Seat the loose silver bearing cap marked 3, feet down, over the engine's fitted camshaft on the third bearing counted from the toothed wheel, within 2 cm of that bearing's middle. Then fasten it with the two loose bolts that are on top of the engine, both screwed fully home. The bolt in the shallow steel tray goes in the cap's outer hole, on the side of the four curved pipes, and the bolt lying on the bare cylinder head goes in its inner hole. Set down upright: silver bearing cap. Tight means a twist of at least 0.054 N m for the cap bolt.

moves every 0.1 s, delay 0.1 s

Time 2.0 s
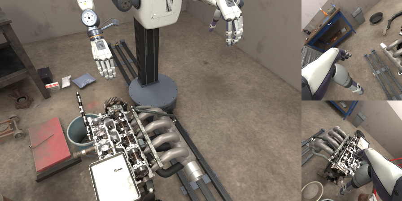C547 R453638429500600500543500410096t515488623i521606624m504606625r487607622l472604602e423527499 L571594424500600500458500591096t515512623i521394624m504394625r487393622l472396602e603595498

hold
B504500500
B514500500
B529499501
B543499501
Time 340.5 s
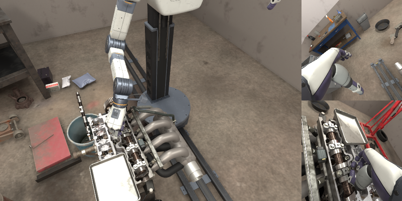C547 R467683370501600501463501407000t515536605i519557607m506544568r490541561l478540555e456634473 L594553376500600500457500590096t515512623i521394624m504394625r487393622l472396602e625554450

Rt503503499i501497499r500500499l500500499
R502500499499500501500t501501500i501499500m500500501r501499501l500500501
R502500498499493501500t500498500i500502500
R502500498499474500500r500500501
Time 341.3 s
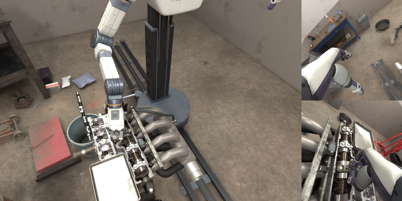C547 R468683369499600501522501402002t514534605i519559607m506544568r490541561l478540555e430618466 L594553376500600500457500590096t515512623i521394624m504394625r487393622l472396602e625554450

R499499498500460499500
R499498498500462499500e485471469
R499498498499461499500
R501499499499460499500
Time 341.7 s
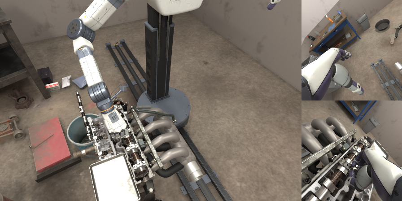C547 R468683369499600501572502431003t515534606i519559607m506544568r490541561l478540555e422605453 L594553376500600500457500590096t515512623i521394624m504394625r487393622l472396602e625554450

R502499499500467498500
R502499500500481499500
Ri501499500
R501500502
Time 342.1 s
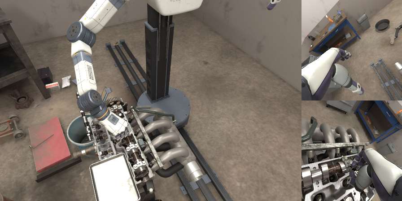C547 R468683368500600500593500463002t515534606i518559607m506544568r490541561l478540555e426606447 L594553376500600500457500590096t515512623i521394624m504394625r487393622l472396602e625554450

hold
Rt503504501i500496501m500500507r500499505l501499505
R501501502500501500500
Ri500496501m500500505
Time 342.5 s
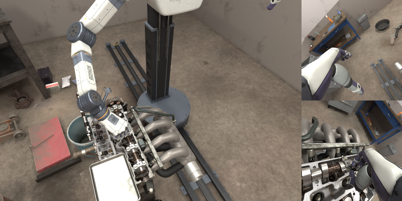C547 R468683368500600500593500462001t516535606i519558608m506544571r490540563l479539558e426606447 L594553376500600500457500590096t515512623i521394624m504394625r487393622l472396602e625554450

Rt502499500i501495500l500500501
R500502502500509500500i501494499
R500503503500527501500t501500499i500499499e494506522
R500503503500540501500t501504498i500498498m500500499r500500499l500500498e502520538
